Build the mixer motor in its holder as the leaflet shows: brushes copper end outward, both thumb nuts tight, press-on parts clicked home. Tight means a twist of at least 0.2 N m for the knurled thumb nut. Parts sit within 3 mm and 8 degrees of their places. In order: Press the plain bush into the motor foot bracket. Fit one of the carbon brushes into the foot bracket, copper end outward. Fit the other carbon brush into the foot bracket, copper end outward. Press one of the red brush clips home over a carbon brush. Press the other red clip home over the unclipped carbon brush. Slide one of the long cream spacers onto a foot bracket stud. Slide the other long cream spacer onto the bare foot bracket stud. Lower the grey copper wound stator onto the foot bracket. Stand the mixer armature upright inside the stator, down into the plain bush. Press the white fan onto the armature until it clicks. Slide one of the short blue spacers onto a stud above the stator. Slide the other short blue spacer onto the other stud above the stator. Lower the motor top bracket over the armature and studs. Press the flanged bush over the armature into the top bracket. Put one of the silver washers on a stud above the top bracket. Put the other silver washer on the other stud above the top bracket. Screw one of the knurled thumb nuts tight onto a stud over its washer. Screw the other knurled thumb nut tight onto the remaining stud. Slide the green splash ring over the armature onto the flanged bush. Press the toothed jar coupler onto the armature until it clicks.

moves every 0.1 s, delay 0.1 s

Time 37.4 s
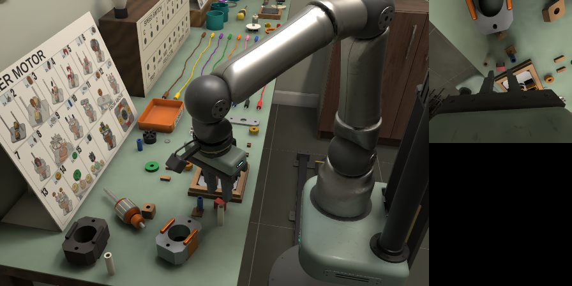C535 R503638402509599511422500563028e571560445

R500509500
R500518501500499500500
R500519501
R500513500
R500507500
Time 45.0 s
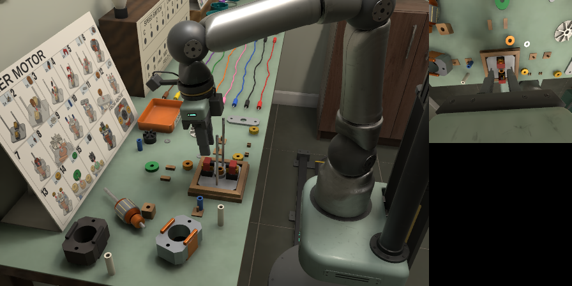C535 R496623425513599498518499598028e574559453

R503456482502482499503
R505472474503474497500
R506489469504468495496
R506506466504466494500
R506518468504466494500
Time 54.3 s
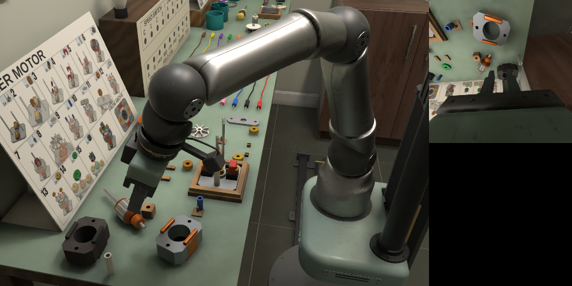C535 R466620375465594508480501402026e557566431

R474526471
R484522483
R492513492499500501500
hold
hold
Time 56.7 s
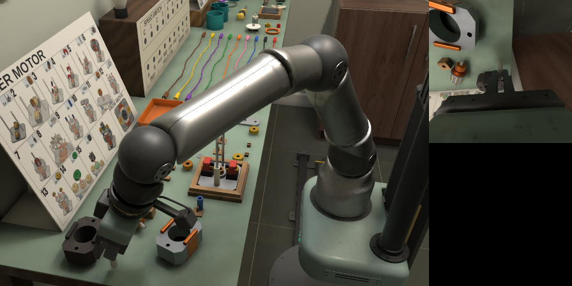C535 R458634366464593507480500402011e547574421

R531469543
R532471545
R533473546
R534474546
R533475546
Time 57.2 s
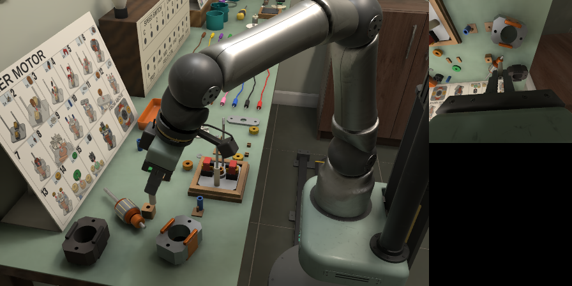C535 R474618390464593507481500402011e566561441

R534475547
R534477547
R534478547
R534480547e537502534
R533483546
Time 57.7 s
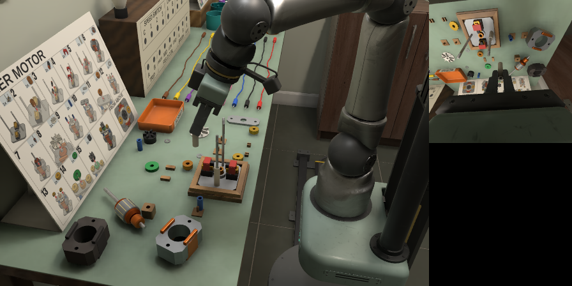C535 R493605415464593507481500402011e589558461

R525492536
R516500524
R508502512
hold
hold
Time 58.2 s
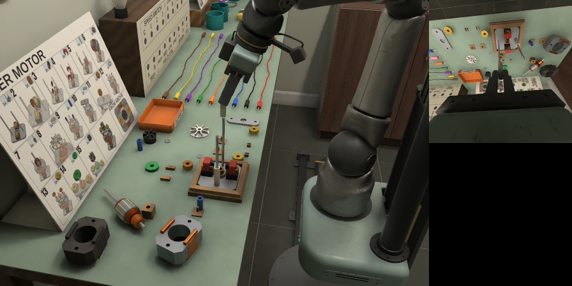C535 R505601432464593507480500402011e603560473

hold
R500502500
R499503500
R499505500501501500500
R500510500
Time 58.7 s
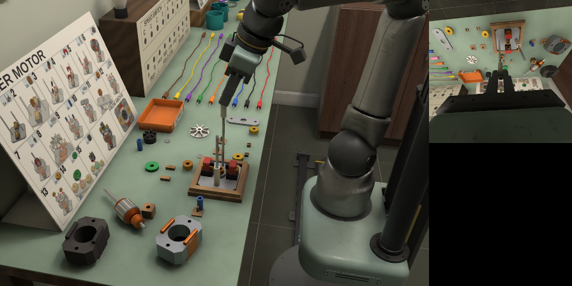C535 R504602432465593507480500402011e602560473

R500518500
R500526500
R500532500
R500534500
R500535500
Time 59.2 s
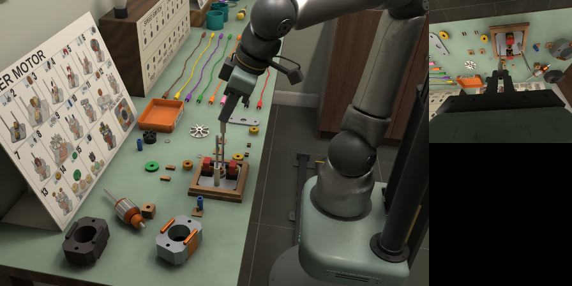C535 R504614433465593508479501402011e603560473

R501535500
R500533500
R500529500
R500520500
R500511500
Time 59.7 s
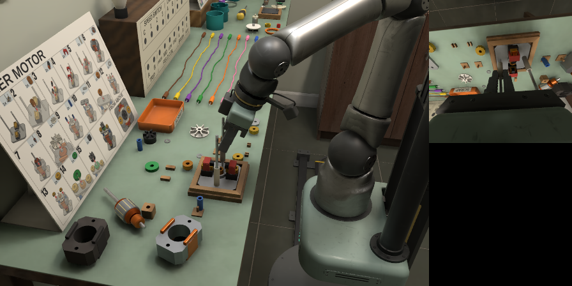C535 R504632432465593508479501402011e602560472

hold
hold
R500501500500500499514
R500501500500500499507
R500499500
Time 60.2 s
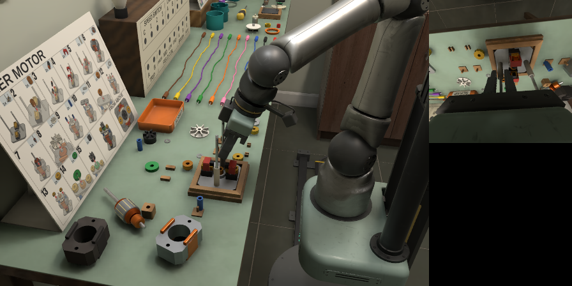C535 R504635433465593508480501402025e601560471

hold
hold
hold
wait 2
R500488500
R500475500
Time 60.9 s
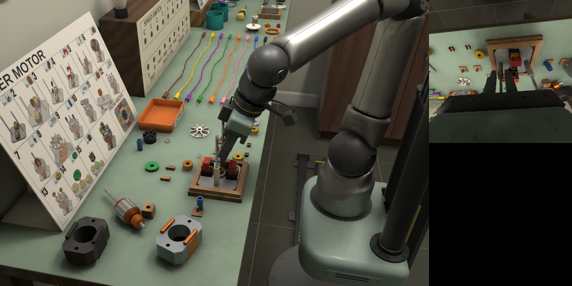C535 R504634433466594508480501402018e601560471

R500464500
R500459500
R500456500
R499457497499502500512
R495467486495513499500
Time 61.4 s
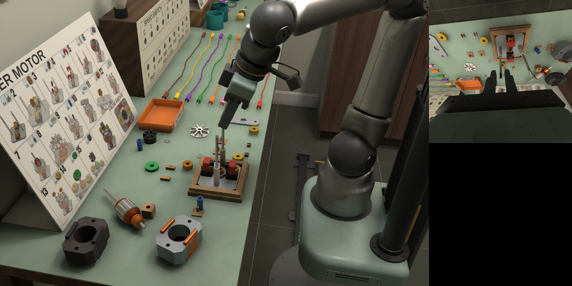C535 R504612432465593508479501402018e603560473

R490479474491525497517
R486492466489531496500
R485501464488534496513
R485507464489535496500
R486510464490535495513
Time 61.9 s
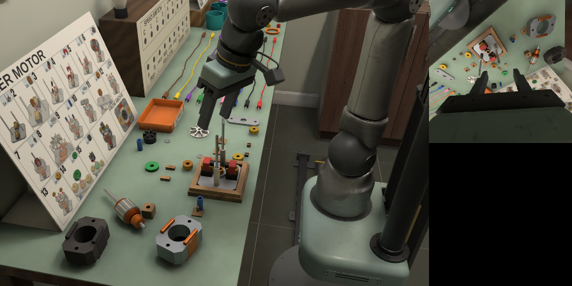C535 R498605416475597506433487427057e591558462

R487513464491535495500
R487515465492535495503
R486516465492535496500
R486518465493535495500
R487520466495534495500
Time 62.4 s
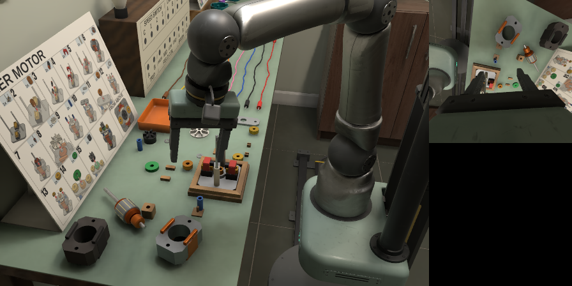C535 R491613396488599503401488488073e573559449

R487523467496533495500
R488526469496532495500e475512474
R489528472497529495500
R493527479498520497500
R496522490499511498500
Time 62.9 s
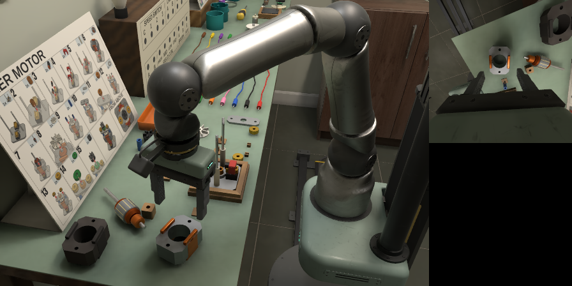C535 R485627379499600501411499546073e558565435

R499512496
R500504499500501500500
R500500500
hold
R500502500
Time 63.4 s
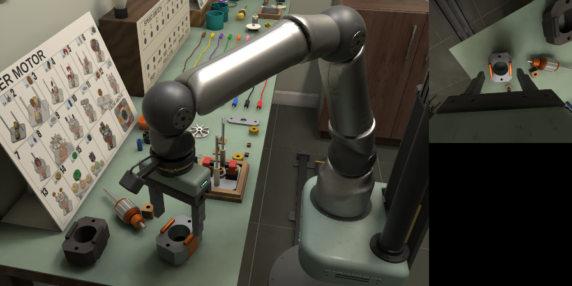C535 R484632377500600500415500552073e555567432

R500509500
R500517501
R501522501
R501523500
R500519500
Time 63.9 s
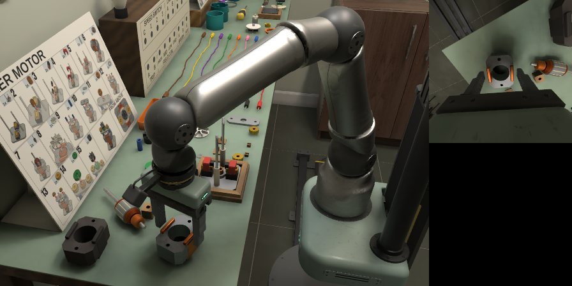C535 R484640378500600500415500552073e555567432

R500512500
R500505500
hold
R500500500
R500500500500500500460
R500500500500500500460
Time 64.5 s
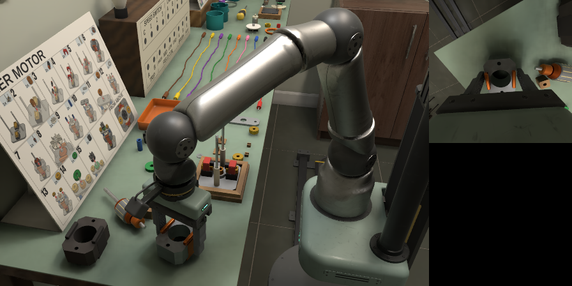C535 R484644378500600500415500552073e554567431

R500500500500500500460
R500500500500500500490
R500500500500500500490
R500500500500500500490
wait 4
R500488500
R501473501
R503456507499499501500
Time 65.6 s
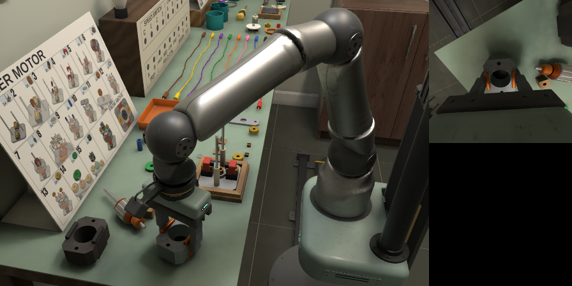C535 R484643378500600501415500552058e554567431

R505444514499497501500
R509444524500495500500
R513451532500493500500
R516459539500492500500
R518465544500491500500
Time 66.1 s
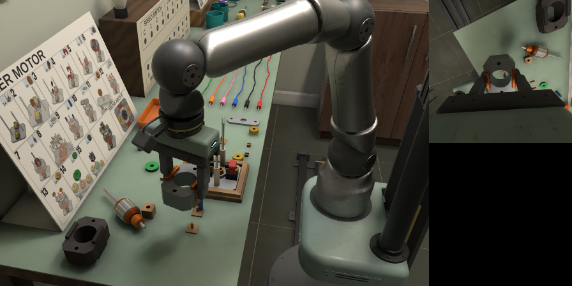C535 R488617388500600500411500545058e562563440

R519472548500490500500
R520477550500490500500
R521486551501489500500
R520495549501489500500
R514505535500493499500
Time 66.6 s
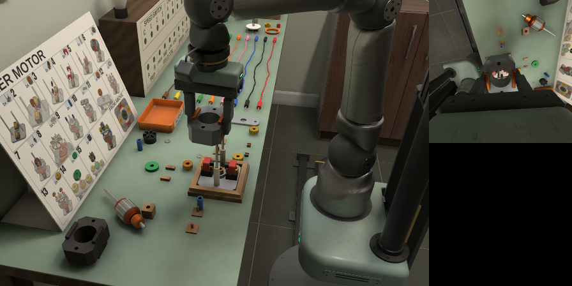C535 R499604414499600500404499527058e579558454

R507512518500497499500
R503509507
R501501503500499500500
hold
hold
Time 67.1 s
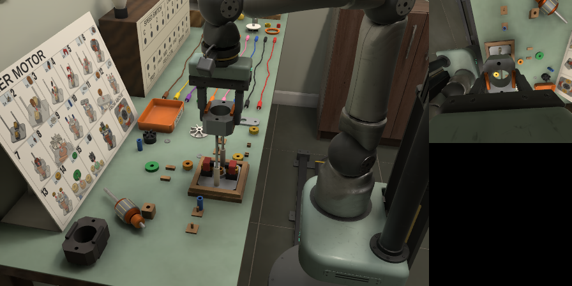C535 R503608425500600500402500520058e586558459

R500499500
R500501500
R500505500500499500500
R500510500
R500521500
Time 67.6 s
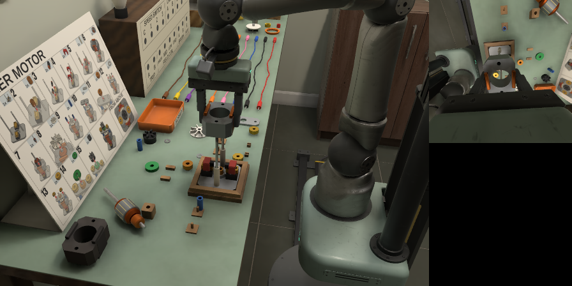C535 R502610424500600500402500519058e586558459

R500530500
R500533500
R500529501
R500519501
R500510500
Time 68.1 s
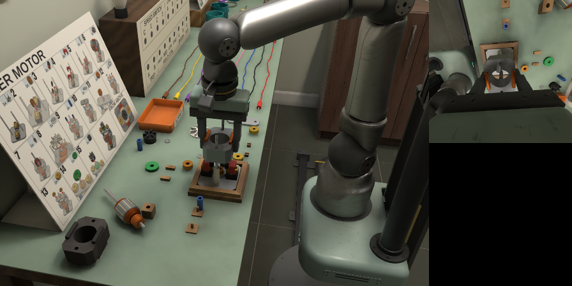C535 R502627425500600500402500519058e585558459

hold
hold
hold
R500501500501500500515
R499501500501500500506
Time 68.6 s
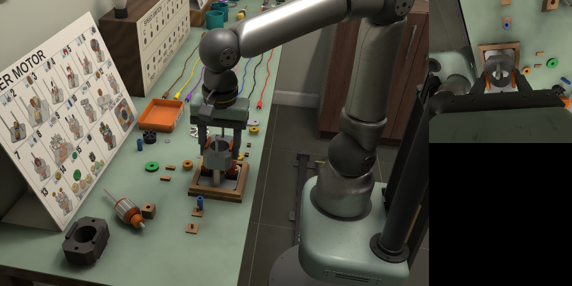C535 R502630425500600500402500519058e585558458

R500500500
hold
hold
hold
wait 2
R500488500
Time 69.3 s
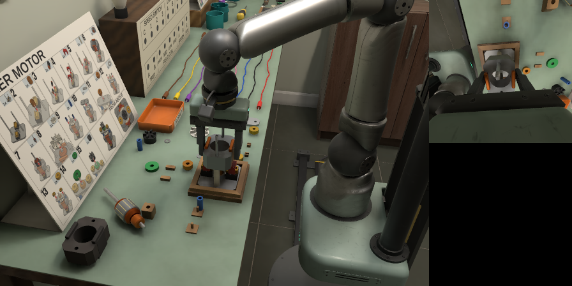C535 R502630425500600501402500519064e585558458

R499474500500501500503
R497462499499504500500
R492456498498509499486
R483464495496520498500
R473477491494531496485
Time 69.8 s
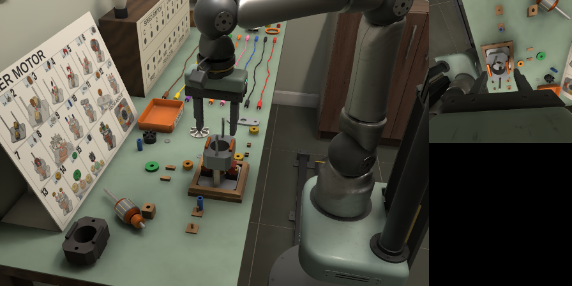C535 R500612424501600498405501530053e584558458

R467491490493537495500
R466501489493539494490
R466508489493538492500
R466512490493538491490e467507485
R467515490494538491500
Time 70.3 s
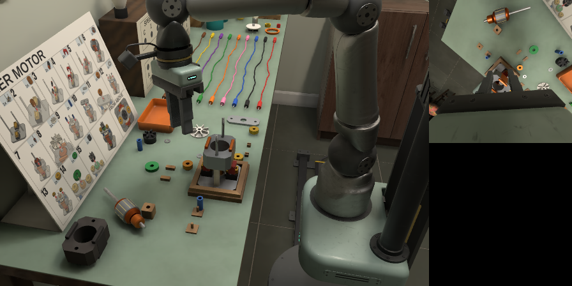C535 R482610418507598483448518584023e567560451

R469517489495536490500
R468519491495536488500
R468520490495535487500
R469522490496534487500
R469523490497534486503
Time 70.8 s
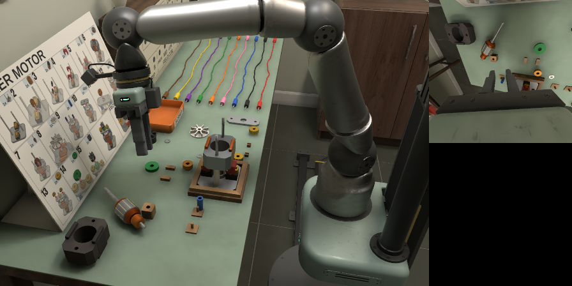C535 R464620412512594468519529594023e549566444

R470524490497532486500
R472526492497529486500
R480523494497522489496
R488518496498514493500
R495510498
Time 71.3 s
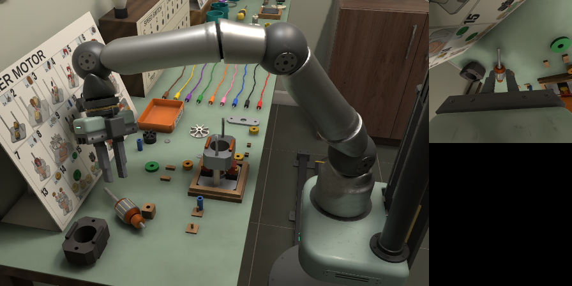C535 R450633407515589457570522568022e532576439

R498504500500502500500
hold
R500499500500500500500
hold
hold
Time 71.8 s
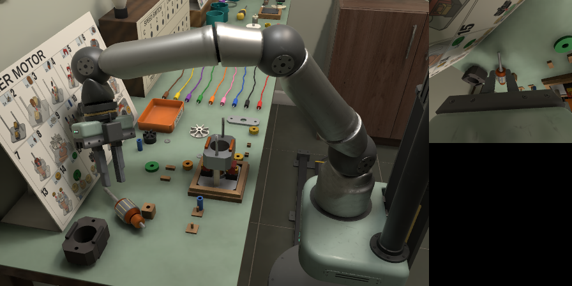C535 R449635407515589456572521566022e531578439

hold
R498512499
R496524497500499500500
R496525496
R497518497
R499510499
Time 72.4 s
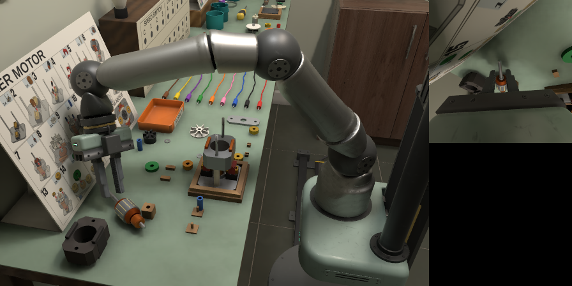C535 R448643406515589456572521566022e528579438

hold
hold
R500500500500500500478
hold
hold
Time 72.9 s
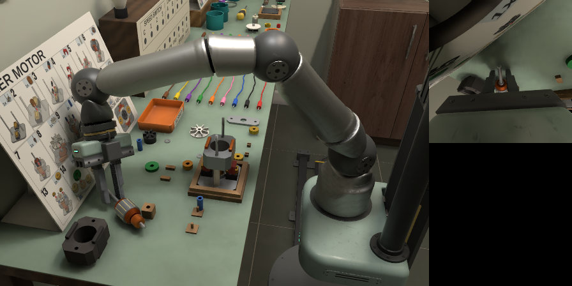C535 R448645406515589456572521566011e528580438

R500500500
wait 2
R500487500
R500472500501500501500
R505457501502500503500
R510448503504500506500
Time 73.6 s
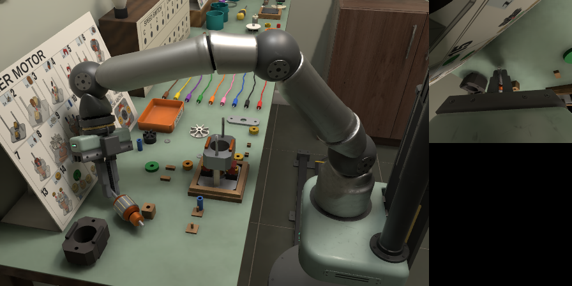C535 R447640406514589457572521567007e529579438

R517446505507499510500
R522449508510498514500
R526454509512498516500
R528456510513499517500
R530458510515499518500
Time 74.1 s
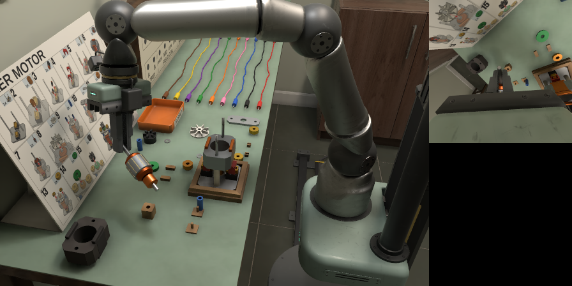C535 R457613409493596474565525572008e550566441

R532461511516498519500
R533464511517498519500
R534465512518498520500
R535468512519498520500
R537471512520498521500
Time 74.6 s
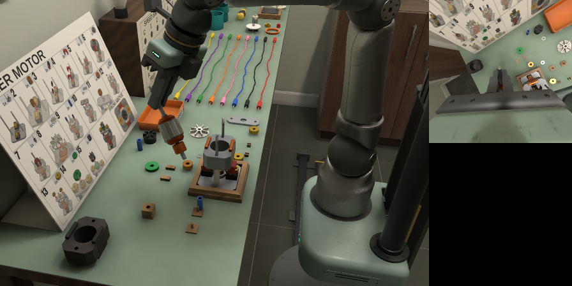C535 R474593416456590504553522582008e579558455

R538476512522499522500
R539483513523499522500e528505533
R536498512522499521500
R532513510519500518500
R521522506513501511500
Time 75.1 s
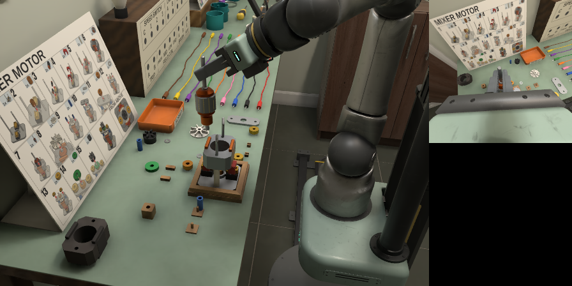C535 R495583424424555534544506590008e597560473

R509523503506500504500
R502515501
R501504500
hold
R501499500500500501500
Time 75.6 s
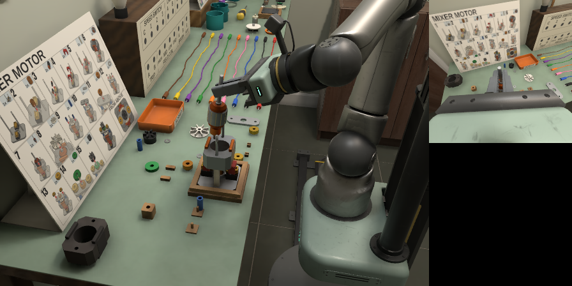C535 R500592426419543540544500590008e600561476

hold
hold
R500499499500500499500
R500499499499500498500
R500500500498500498500
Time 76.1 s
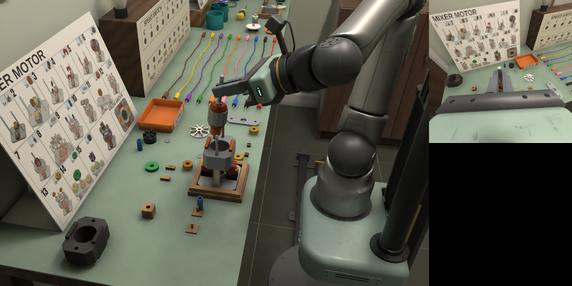C535 R500592426419543540544500590008e600561476

R501500500498500497500
R501500500499500497500
R500500500499500497500
R500501500499501498500
R501504500499501498500
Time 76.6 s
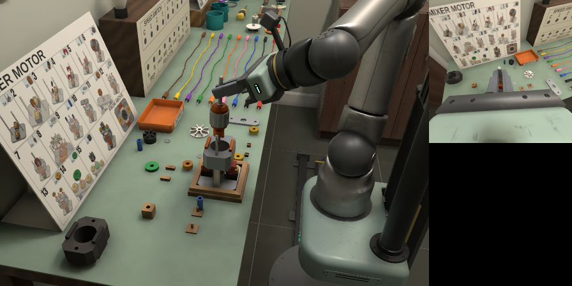C535 R500592425422549538544500590008e600561476

R501512500499500499500
R500520500
R500523500
R501522500
R501517500e496499500
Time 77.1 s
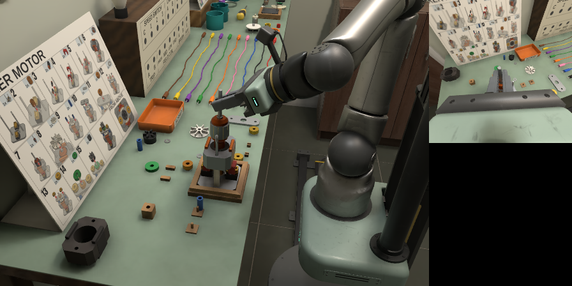C535 R500601425423551538544501590008e600560475

R501512500
R501509500
R501508500
R500508500
R500508500
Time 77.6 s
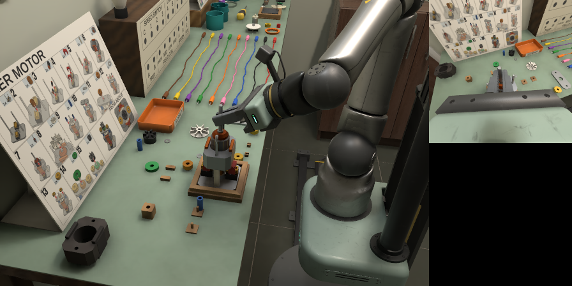C535 R501609426423551538544501590008e598560475

R500508500
R501507499
R500507500
R500506500
R501503500
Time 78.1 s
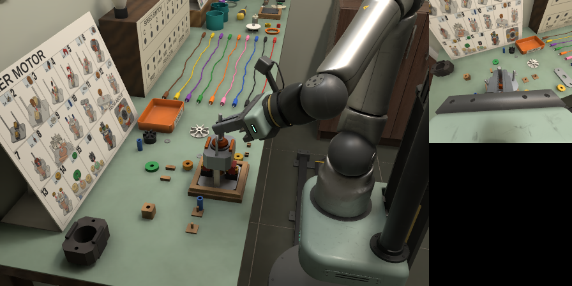C535 R501613425423551538544501590008e598560473

hold
hold
R500501500500500499514
R500501500500500499506
hold
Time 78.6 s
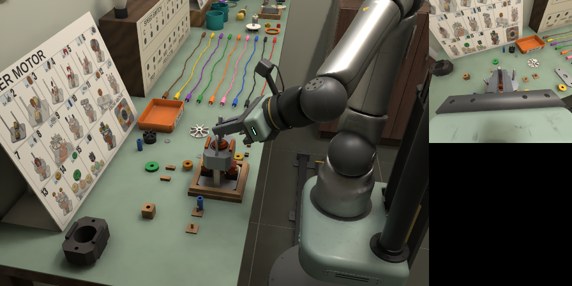C535 R501614426423551538544501590008e598560473

hold
hold
hold
R500487500
R500473500500500500504
R499466504500499498500
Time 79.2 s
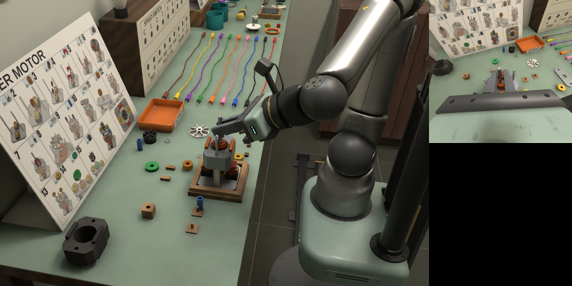C535 R501612425423552538544500590014e598560474

R497468511499498493517
R494489525497497484500e503504516
R491512537496495477515e500505518
R490525540495493474500e498504515
R492529540494492475513e495502511
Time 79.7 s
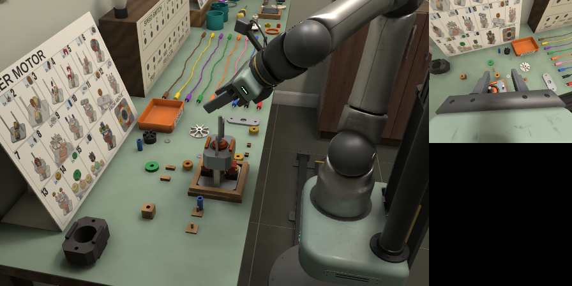C535 R498604436435569532539494592050e600562481

R491532539494491476500e491500506
R492533539494491476500e486498500
R492534537493491477500e481496495
R492534536493492478500e475495487
R492534533493492481500
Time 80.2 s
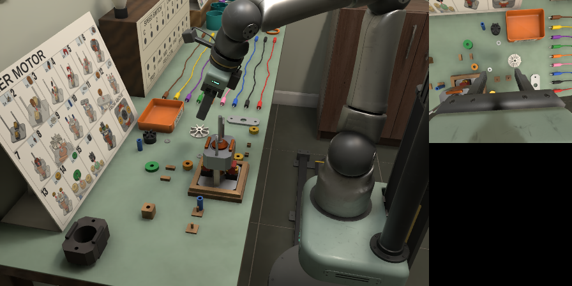C535 R493622457471595514519492598063e594561483

R493534530493493483500
R495530524494494487500
R497525515496496492500
R499515509
R499506503500500499500
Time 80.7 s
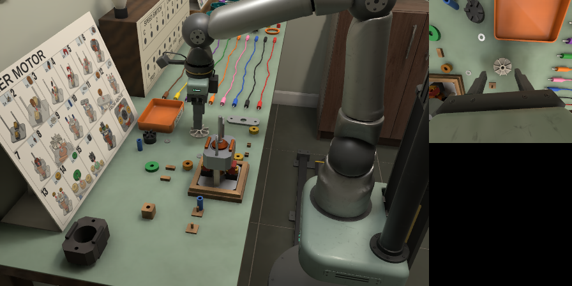C535 R490639471499600500506500600063e578558461

hold
R499500500
hold
hold
R500507501
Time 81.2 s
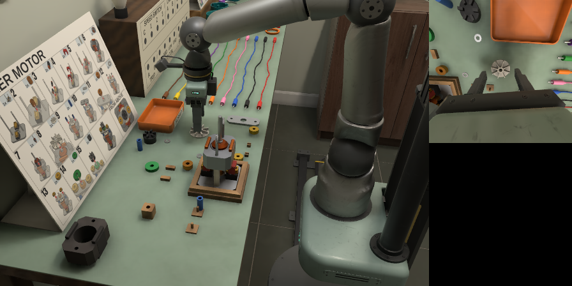C535 R489641472500600500506500600063e575558457

R500515501e492501483
R501517500e491501482
R501514499e493502487
R500508501e496502494
R500503500
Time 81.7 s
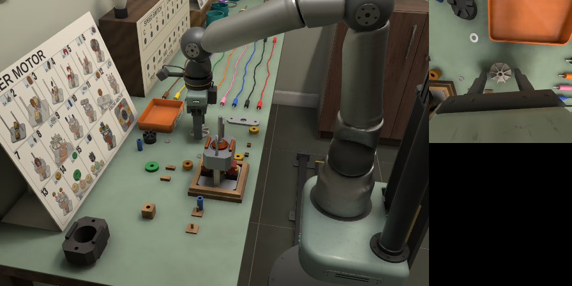C535 R490647472500600500506500600063e572559450

R500501500
hold
hold
R500499500500500500460
R500500500500500500460
